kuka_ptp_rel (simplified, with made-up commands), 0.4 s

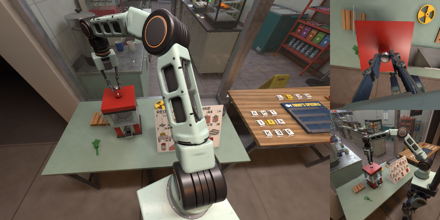R joints 12 44 46 69 -31 79 -153, 604 134 389, 0 0 -100, 7 -100 0, 29. Torso joints 429. Base. Camera -8 104 823, 60 -26 -75, -40 -92 0

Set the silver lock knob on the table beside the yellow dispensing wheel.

PTP_REL {A1 6.42, A2 -4.08, A3 -1.76, A4 3.60, A5 3.32, A6 -1.36, A7 5.83}
GRIP(0.0)
